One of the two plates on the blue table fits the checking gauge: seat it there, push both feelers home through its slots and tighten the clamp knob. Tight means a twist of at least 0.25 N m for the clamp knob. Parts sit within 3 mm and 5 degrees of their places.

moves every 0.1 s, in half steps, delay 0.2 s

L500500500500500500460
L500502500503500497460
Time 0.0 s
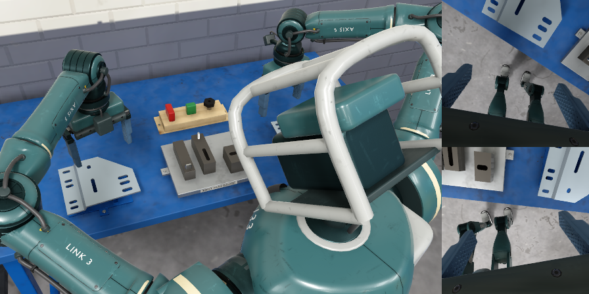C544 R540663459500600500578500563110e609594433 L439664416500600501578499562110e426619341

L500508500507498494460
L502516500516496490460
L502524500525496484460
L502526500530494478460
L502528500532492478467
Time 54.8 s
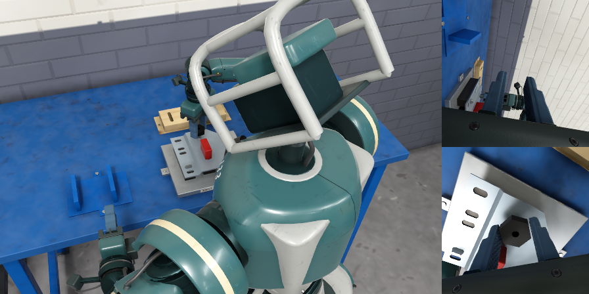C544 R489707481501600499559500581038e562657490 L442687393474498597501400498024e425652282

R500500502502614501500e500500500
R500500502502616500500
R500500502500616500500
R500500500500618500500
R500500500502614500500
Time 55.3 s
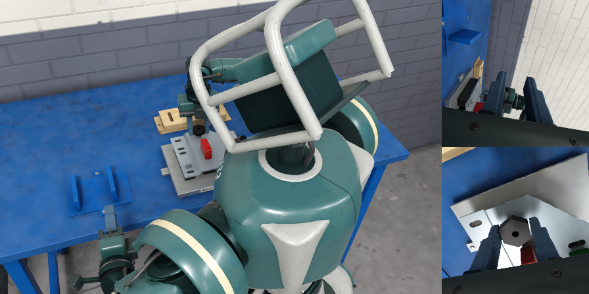C544 R489707481501600499600499510038e562658490 L442687393474498597501400498024e425652282

R500500500502614500500
R500500500500616500500
R498500500500616500500
R498500500502618500500
R499500502502616500500
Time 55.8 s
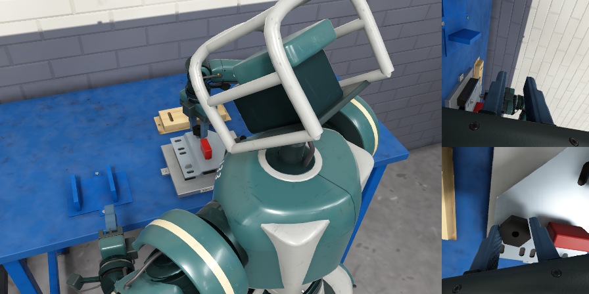C544 R489707481501600499549499413038e562661489 L442687393474498597501400498024e425652282

R499500502500616502500
R499500502502616501500e502502500
R499500502502614501500
R499500502502614500500
R499500502502616500500
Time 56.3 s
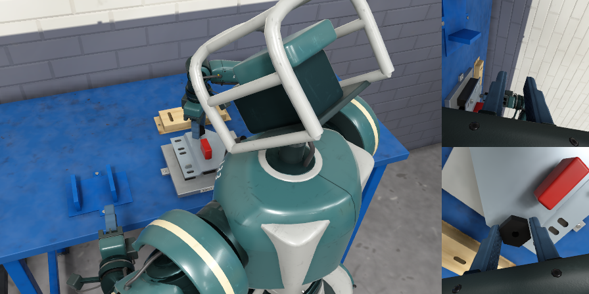C544 R489707481501600499449500414038e562662489 L442687393474498597501400498024e425652282

R499500502502616500500
R499500502502616500500
R499500502502616500500
R499500502502614500500
R499498502502618500500
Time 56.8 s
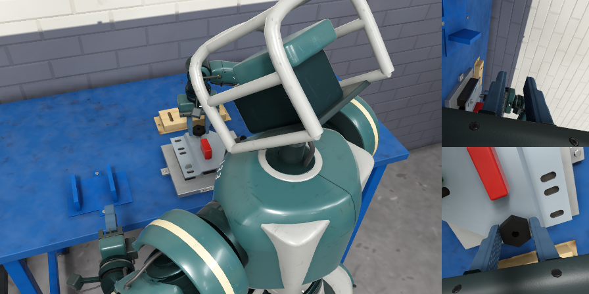C544 R489707481500600499400500500037e562665488 L442687393474498597501400498024e425652282

R500498502502612500500
R500498502502600500500
R500498502500574500500
R500498502500536500500
hold
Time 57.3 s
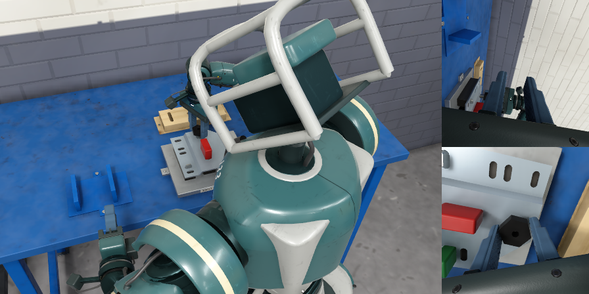C544 R489707481500600499443501582037e561669487 L442687393474498597501400498024e425652282

hold
R500498502500500500510
hold
R500500500
hold
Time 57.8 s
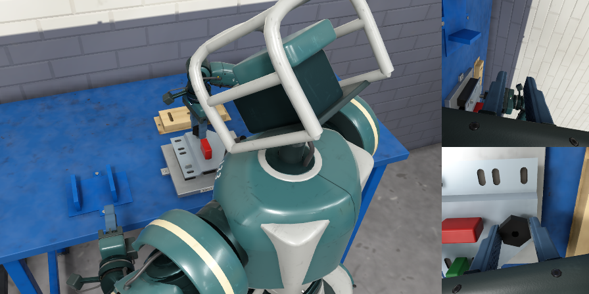C544 R489707482500600499451501587047e562669487 L442687393474498597501400498024e425652282

R500500498500492500500
R500500498500454500500
R500500500500410500500
R500500500500388500500
R500500500500386500500
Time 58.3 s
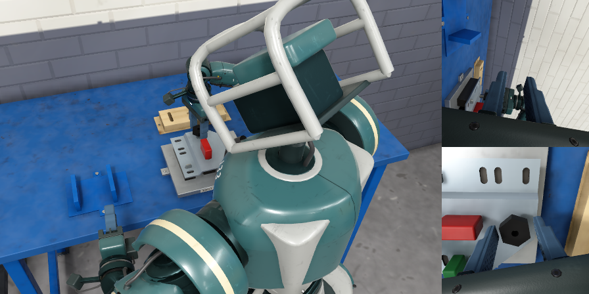C544 R489707481500600499433501574047e562668487 L442687393474498597501400498024e425652282

R500500500500384500500
R500500502500384500500
R500500500500384500500
R500500500500384500500
R500500500500384500500
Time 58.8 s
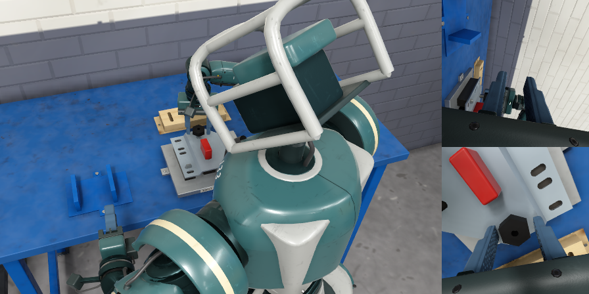C544 R489707482500600499401500489047e562665488 L442687393474498597501400498024e425652282

R500500500500384500500
R500500500500384500500
R500500500500384500500
R500500500500386500500
R500500500498384500500
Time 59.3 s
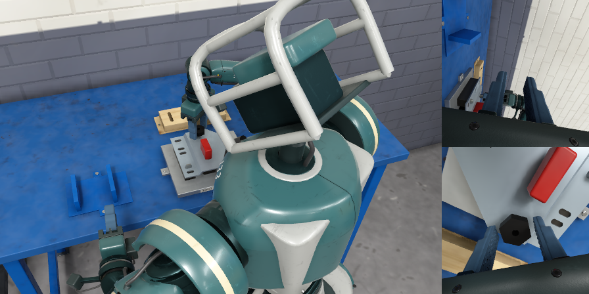C544 R489707482501600500469500405047e562662489 L442687393474498597501400498024e425652282

R500500500498384500500
R500500502500382500500
R502500500500384500500
R500500500500384500500
R500500500500384500500
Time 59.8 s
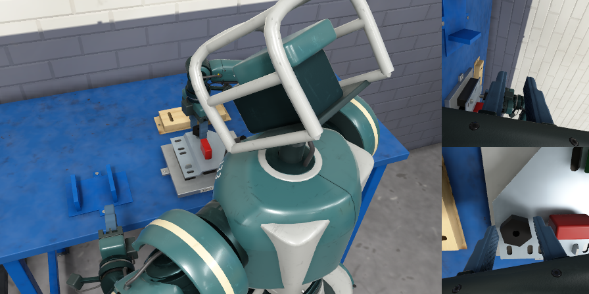C544 R489707482500600499567499426047e563660489 L442687393474498597501400498024e425652282

R500500500500384500500
R500500500500382500500
R500500500500384500500
R500500500500386500500
R500500500500388500500
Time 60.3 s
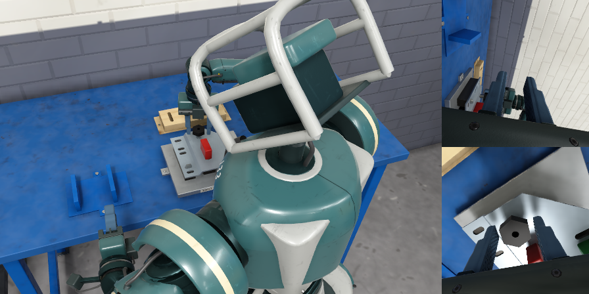C544 R489707482500600500598500521047e563658490 L442687393474498597501400498024e425652282

R500500500500408500500
R500500500500434498500
R500500500500462498500
R500500500500480500500
hold
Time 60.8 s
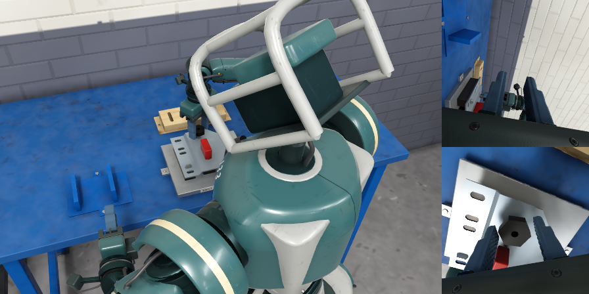C544 R489707482501600499553500585047e562657490 L442687393474498597501400498024e425652282

R500500500500498500500
hold
R500500500500500500460
R500500500500500500460
R500500500500500500460
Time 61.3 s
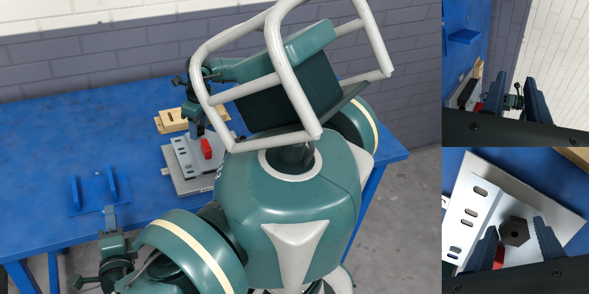C544 R489707482501600499548500587042e563657490 L442687393474498597501400498024e425652282

R500500502500500500490
R500500502500512500490
R500500502500534500490
R500500502500562500500
R500500502500590500500
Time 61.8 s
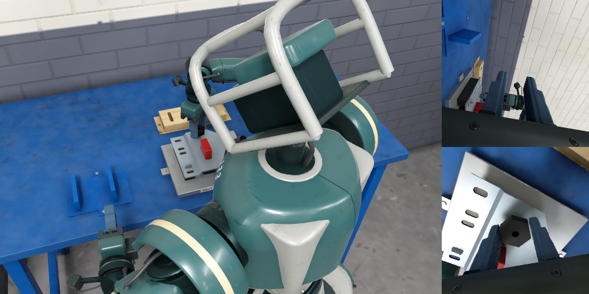C544 R489707481500600499553500585037e563657490 L442687393474498597501400498024e425652282

R500500502500606500500e500498500
R500500502500614500500
R500500502500614500500
R500500502502614500500
R500500502502614500500
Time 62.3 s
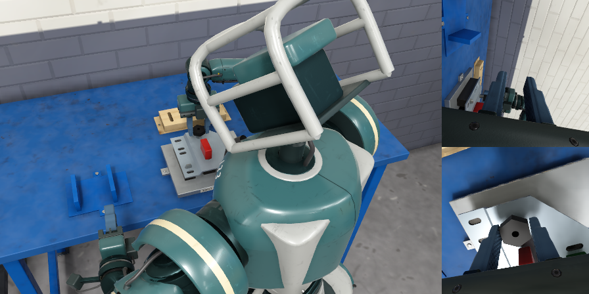C544 R489707481500600499600500506037e563658490 L442687393474498597501400498024e425652282

R500500502500612500500
R500500502500612500500
R500500502500614500500
R500500502500614500500
R500500502500612500500
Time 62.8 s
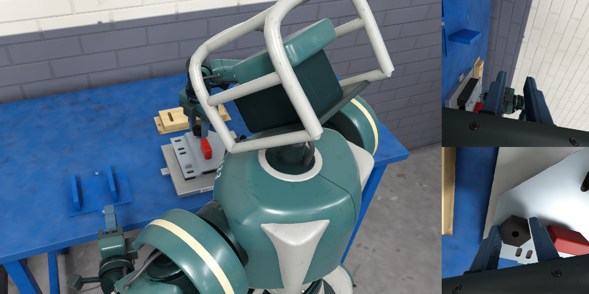C544 R489707481500600499566499425037e563660489 L442687393474498597501400498024e425652282

R500500502500612500500
R500500502500614500500
R500500502500612500500
R500500502500614500500e500502500
R499500502500612500500
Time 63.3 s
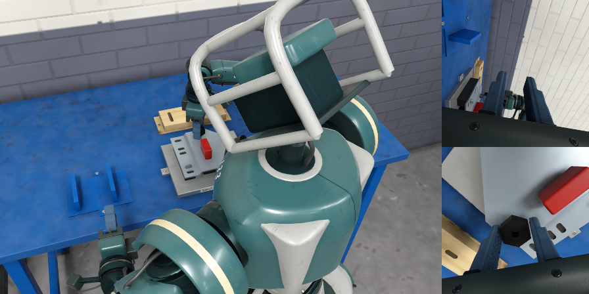C544 R489707481500600499470499404037e563662489 L442687393474498597501400498024e425652282

R500500502500612500500
R500500502500614500500
R500500502500612500500
R500500502500612500500
R500500502500614500500
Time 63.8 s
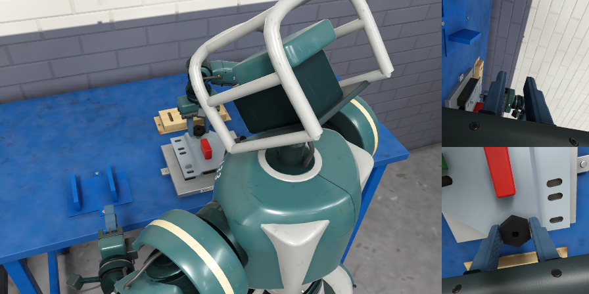C544 R489707481500600499403500474037e562664488 L442687393474498597501400498024e425652282

R500500502500612500500
R500500502500614500500
R500498502500600500500
R500498502500578500500
R500498502500550500500
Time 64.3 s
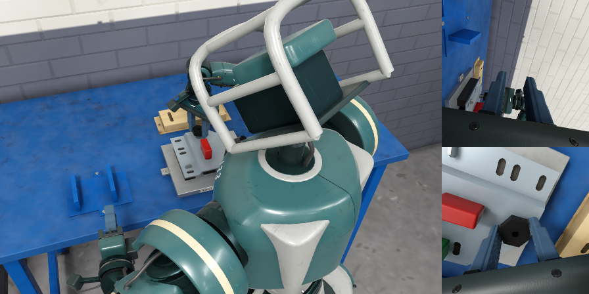C544 R489707481500600500433500574037e562668487 L442687393474498597501400498024e425652282

R500498502500524500500
hold
hold
R500498502500498500510
hold
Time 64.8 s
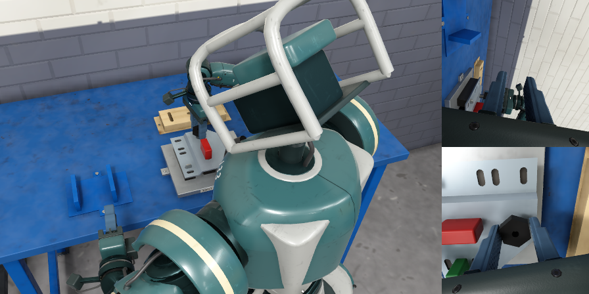C544 R489707481500600500451500587037e562669487 L442687393474498597501400498024e425652282

hold
hold
R500500498500492500500
R500500498500454498500
R500500500500412498500
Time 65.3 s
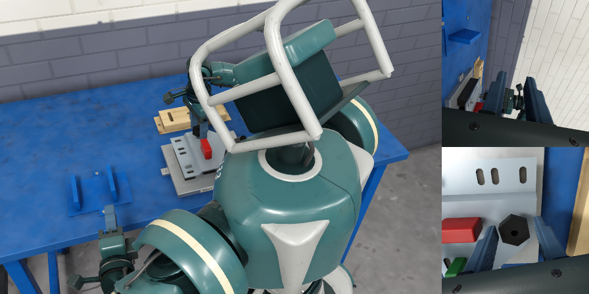C544 R489707482500600500450500587047e562668487 L442687393474498597501400498024e425652282

R500500500500390500500
R500502500500384500500
R500500500500384500500
R500500502500386500500
R500500500500384500500
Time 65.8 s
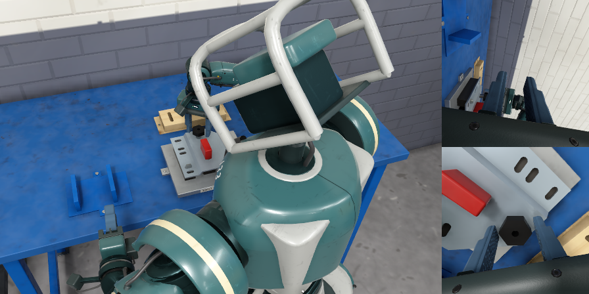C544 R489707482501600500401501512047e562666488 L442687393474498597501400498024e425652282

R500500500498384500500
R500500500498382500500
R500500500500384500500
R500500500500384500500
R500500500500384500500
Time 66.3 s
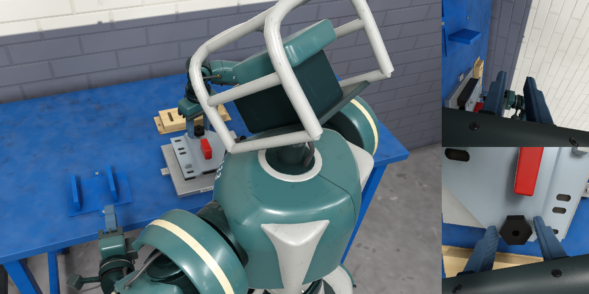C544 R489707482500600499432500427047e562663488 L442687393474498597501400498024e425652282

R500500500500384500500
R500500500500384500500
R500500500500386500500
R500500500500386500500
R500500500500386500500
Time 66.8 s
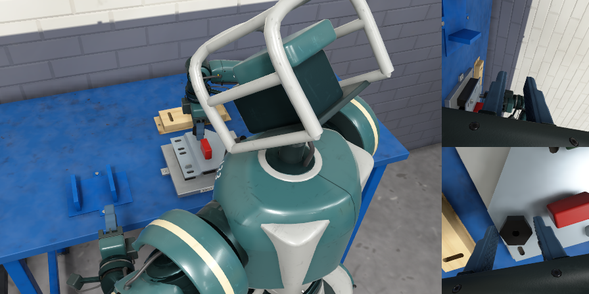C544 R489707482501600500529499404047e562661489 L442687393474498597501400498024e425652282

R500500500500384500500
R500500500500384498500
R500500500500386498500
R500500500498384500500
R500500500498384500500
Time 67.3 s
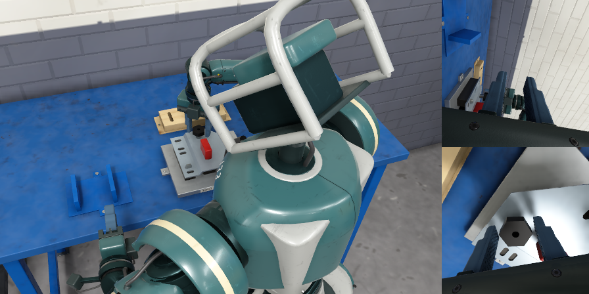C544 R489707482501600500599499486047e562659490 L442687393474498597501400498024e425652282

R500500500500382500500
R500500500500388500500
R500500500500410500500
R500500500500438500500
R500500500500462500500
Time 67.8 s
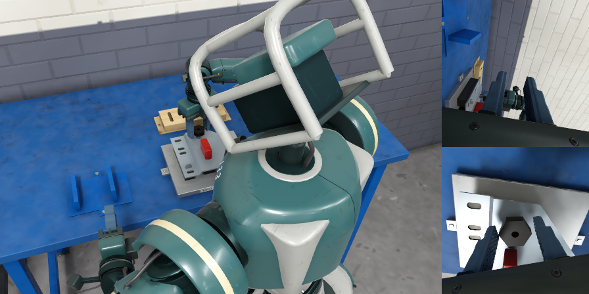C544 R489707482500600500567500574047e563657490 L442687393474498597501400498024e425652282

R500500500500478500500
hold
hold
hold
R500500500500500500460
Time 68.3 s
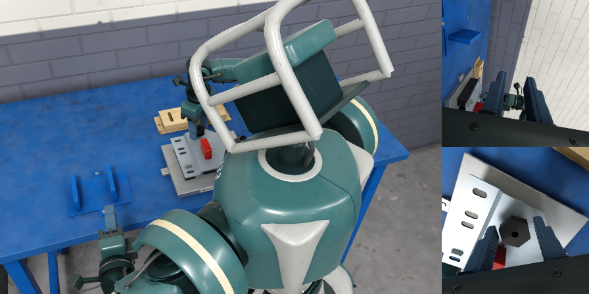C544 R489707482500600500552500586047e563657490 L442687393474498597501400498024e425652282

R500500500500500500460
R500500500500500500460
R500500502500500498490
R500500502500514498490
R500500502500536500490
R500500502502564500500
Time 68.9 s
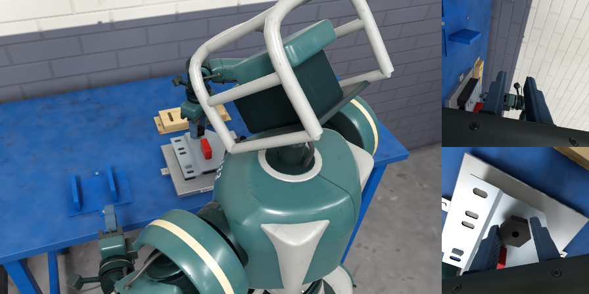C544 R489707481500600499552500586039e563657490 L442687393474498597501400498024e425652282

R500500502502590500500e500498500
R500500502502610500500
R500500502502616500500
R500500502502616500500
R500500500502616500500
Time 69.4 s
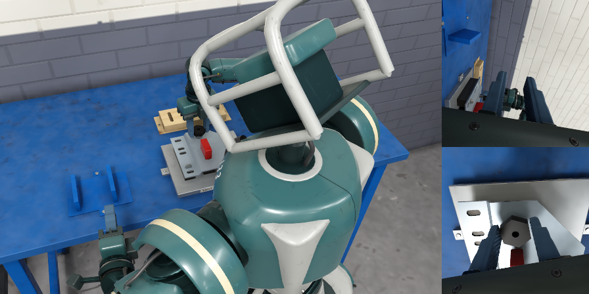C544 R489707481500600499596500529039e563658490 L442687393474498597501400498024e425652282

R500500500502616500500
R500500500502616500500
R500500500502616500500
R500500500500616500500
R498500500500616500500
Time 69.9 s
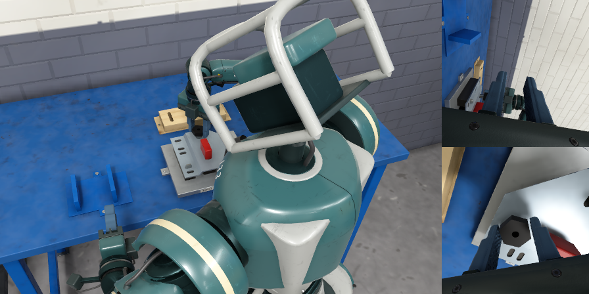C544 R489707481500600499580499440039e563659489 L442687393474498597501400498024e425652282

R498500500500616500500
R499500502500618500500e500502500
R499500502500616500500
R499500502502618500500
R499500502502616500500
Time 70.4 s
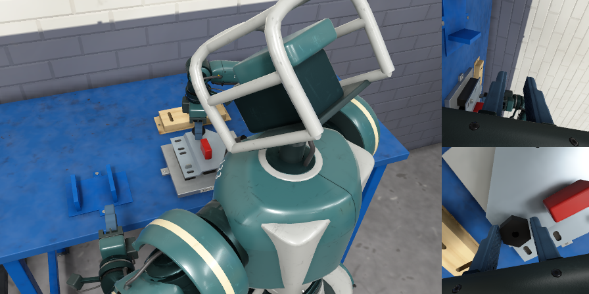C544 R489707481501600499478499402039e562662489 L442687393474498597501400498024e425652282

R499500502502616500500
R499500502502614500500
R499500502502618500500
R499500502502618500500
R499500502502604500500
